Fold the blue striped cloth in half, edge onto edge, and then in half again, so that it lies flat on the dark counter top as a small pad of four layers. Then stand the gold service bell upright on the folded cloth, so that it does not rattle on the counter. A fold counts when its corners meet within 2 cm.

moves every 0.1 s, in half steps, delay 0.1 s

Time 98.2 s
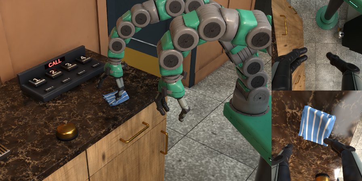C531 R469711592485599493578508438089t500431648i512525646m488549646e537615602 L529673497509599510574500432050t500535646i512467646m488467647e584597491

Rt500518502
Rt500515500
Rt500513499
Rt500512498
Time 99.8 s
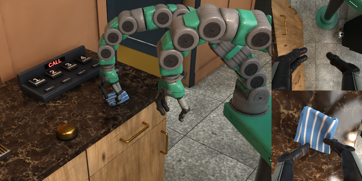C531 R469719593503600498580496440046t500474645i512525646m488549646e525624598 L529673497509599510574500432050t500535646i512467646m488467647e584597491

R500510500
hold
hold
R502508500503498504500
R504508497508498509500
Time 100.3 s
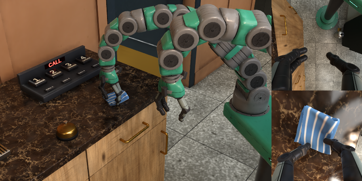C531 R468719593502600499580497440045t500475645i512525646m488549646e525625598 L529673497509599510574500432050t500535646i512467646m488467647e584597491

R504508497505500507500
hold
R500506502
hold
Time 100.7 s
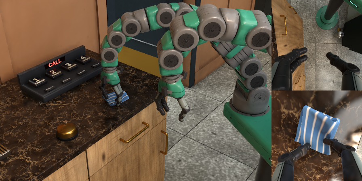C531 R469719592498600502580503440045t500475645i512524645m488549646e527623596 L529673497509599510574500432050t500535646i512467646m488467647e584597491

Rt500488500
Rt500480500
Rt500481500
Rt500488500
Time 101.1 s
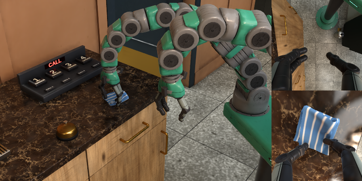C531 R469719592498600502580503440055t500465646i512524645m488549646e527623596 L529673497509599510574500432050t500535646i512467646m488467647e584597491

hold
hold
hold
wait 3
R500508502500500498500
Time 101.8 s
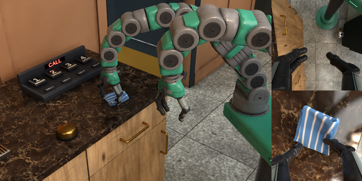C531 R469719592498600502580502440067t500453646i512524645m488549646e527623596 L529673497509599510574500432050t500535646i512467646m488467647e584597491

R498510502497500496500
hold
hold
R502508500
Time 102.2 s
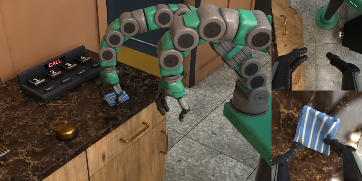C531 R468719593500600500580500440067t500453646i512525645m488549646e526624597 L529673497509599510574500432050t500535646i512467646m488467647e584597491

hold
Rt500489500
hold
Rt500490500
Rt500492500
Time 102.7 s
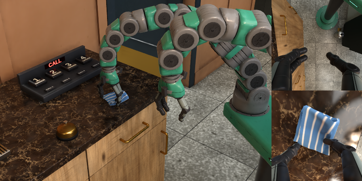C531 R469719593500600500580500440076t500444646i512525645m488549646e526624597 L529673497509599510574500432050t500535646i512467646m488467647e584597491

Rt500493500
hold
hold
hold
hold
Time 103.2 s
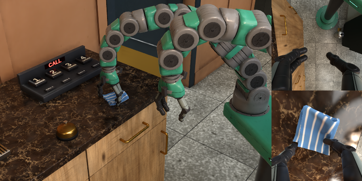C531 R469720593500600500580500440084t500436646i512525645m488549646e526624597 L529673497509599510574500432050t500535646i512467646m488467647e584597491

hold
R502504502494500515500
R505502503489500530500
R509500503488502538500
R509500505488504538500
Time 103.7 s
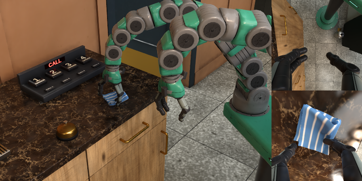C531 R469719593487599495579508440083t500436646i512524645m488549646e531620601 L529673497509599510574500432050t500535646i512467646m488467647e584597491

R509500505486506539500
R511502504486506537500
R507504503492504524500
hold
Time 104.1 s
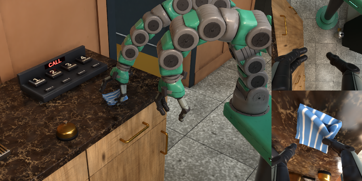C531 R470718593462592488573522435082t500436646i512521644m488549646e545616609 L529673497509599510574500432050t500535646i512467646m488467647e584597491

hold
hold
Rt500511500
Rt500523502
Rt500523501
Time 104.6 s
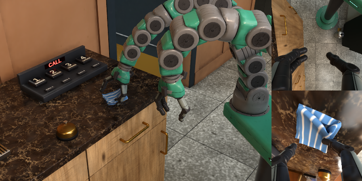C531 R470717593460591488572523435079t500439646i512521644m488549646e547615610 L529673497509599510574500432050t500535646i512467646m488467647e584597491

Rt500519499
Rt500511498
hold
hold
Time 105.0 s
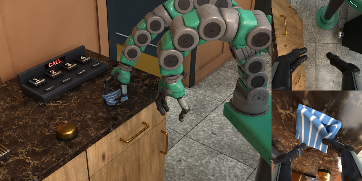C531 R470717593460591488572523435054t500464646i512521644m488549646e547615610 L529673497509599510574500432050t500535646i512467646m488467647e584597491

hold
hold
R496508499506496487500
R491510497510494472500
R493512497512494464500
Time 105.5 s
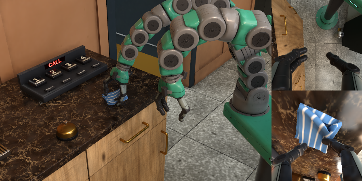C531 R470718593467594489575519437052t500466645i512521644m488549646e545616609 L529674497509599510574500432050t500535646i512467646m488467647e584597491

R493512497513496466500
R493512497511496470500
R495512497510498472500
R497510496509500478500
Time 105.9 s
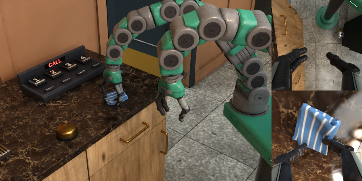C531 R469719593491600496580504440052t500466645i512521644m488549646e532620602 L529673497509599510574500432050t500535646i512467646m488467647e585597491

R500512498508500485500
R500508500505500491500
hold
R502508500
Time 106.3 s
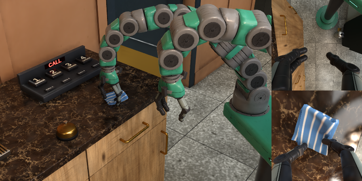C531 R468720593501600500580499440052t500466645i512521645m488549646e525624598 L529673497509599510574500432050t500535646i512467646m488467647e584597491

hold
R502508500498500498500
R502508500495500497500
R502510500495500493500
hold
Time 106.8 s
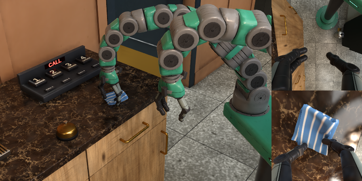C531 R468719593501600499580498440052t500466645i512521645m488549646e525625598 L529673497509599510574500432050t500535646i512467646m488467647e584597491

R502510500
hold
hold
Rt500489501
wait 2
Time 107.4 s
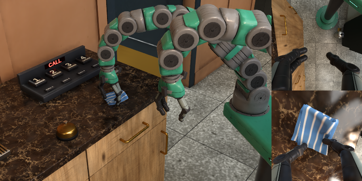C531 R468719593503600498580496440053t500465645i512522646m488549646e524625598 L529673497509599510574500432050t500535646i512467646m488467647e584597491

hold
hold
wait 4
R500508502503500504500
R502504502506500513500
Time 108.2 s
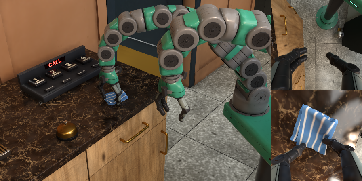C531 R468719593502600498580497440057t500462645i512522646m488549646e524625598 L529673497509599510574500432050t500535646i512467646m488467647e584597491

R504500501500502524500
R507498503490502536500t500497500
R509498505484502541500
R509498505484502537500
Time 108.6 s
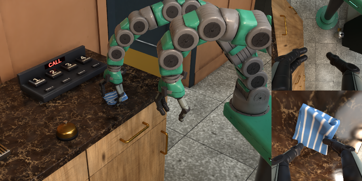C531 R469718593482598496578512439064t500455646i512523645m488549646e534619600 L529673497509599510574500432050t500535646i512467646m488467647e584597491

R507500503488502524500
hold
hold
hold
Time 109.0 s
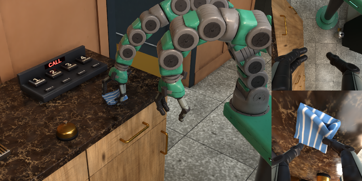C531 R469718593468594490575519437064t500455646i512522645m488549646e543616607 L529673497509599510574500432050t500535646i512467646m488467647e584597491

hold
R502490500501500496500
R502476498503500493500
R504464501502502489500
R511460506501504484500
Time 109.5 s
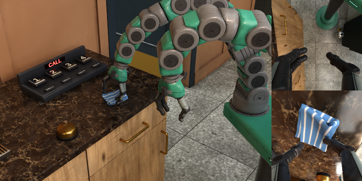C531 R470715593470595491576518437065t500455646i512524646m488549646e543615607 L529673497509599510574500432050t500535646i512467646m488467647e584597491

R517466516500512478500
R522478523499518472500
R525486526499522470500
R525486528499522472500
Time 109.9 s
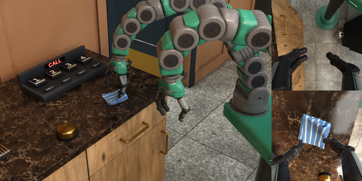C531 R473708596484599493573506431065t500455646i512524646m488549646e541612607 L529673497509599510574500432050t500535646i512467646m488467647e584597491

R525486530497522472500
R523486529498522474500
R515494518499514482500
R505498507
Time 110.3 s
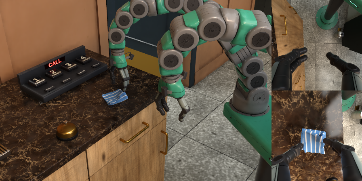C531 R479705602503600492560492421065t500455646i512524646m488549646e536613609 L529673497509599510574500432050t500535646i512467646m488467647e584597491

hold
hold
Rt500510500i500502500m500490500
Rt500513500m500485500
Rm500486501
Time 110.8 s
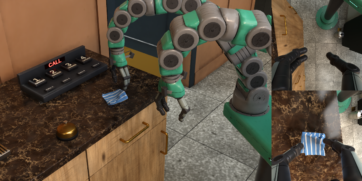C531 R480705603506599492558490419062t500457646i512525646m488547646e535614610 L529673497509599510574500432050t500535646i512467646m488467647e584597491

Rm500487500
Rm500489500
hold
hold
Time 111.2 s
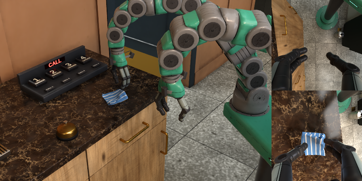C531 R480705603506599492558490419044t500467646i512526646m488530647e535614610 L529673497509599510574500432050t500535646i512467646m488467647e584597491

hold
hold
R494512503493508495500
R491522506484518490500
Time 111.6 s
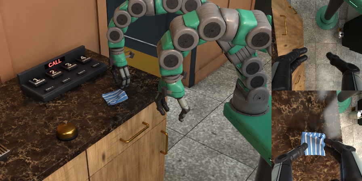C531 R480705603506599491558489419042t500467646i512526646m488526647e535614610 L529673497509599510574500432050t500535646i512467646m488467647e584597491

R489526508482520489500
R491526508484518490500
R495526507489512492500
R497524507493504497500
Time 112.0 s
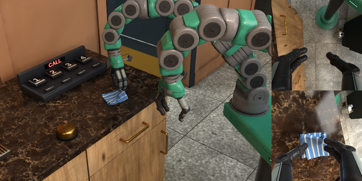C531 R478711604512597478545475414042t500467646i512526646m488526647e530621617 L529673497509599510574500432050t500535646i512467646m488467647e584597491

R499520506
R499518506498500500500
hold
hold
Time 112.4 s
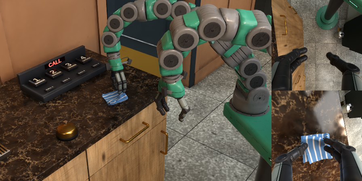C531 R478715606512596475544472414042t500467646i512526646m488526647e528624619 L529673497509599510574500432050t500535646i512467646m488467647e584597491

hold
hold
R502506498500500498500
R504512497498500498500
R504514499
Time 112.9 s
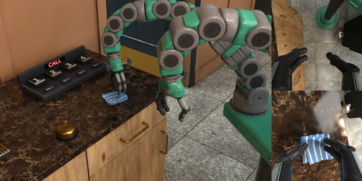C531 R478716605513596475544472415042t500467646i512526646m488526647e527625620 L529673497509599510574500432050t500535646i512467646m488467647e584597491

R502512500
R504512497509500503500
R503512495517500507500
R503512495520500511500
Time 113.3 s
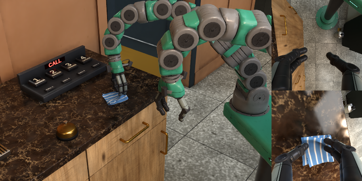C531 R479718605511597479544476414040t500470645i512526646m488526647e528625619 L529673497509599510574500432050t500535646i512467646m488467647e584597491

R503514495520500511500
R502512498518500509500
R502512498515500508500
hold
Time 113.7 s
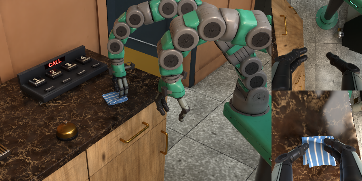C531 R479719605503600494546493411039t500471645i512526646m488526647e532620611 L529673497509599510574500432050t500535646i512467646m488467647e584597491

hold
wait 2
Ri500515501m500515501
Ri500517501m500516501
Ri500516501m500516501
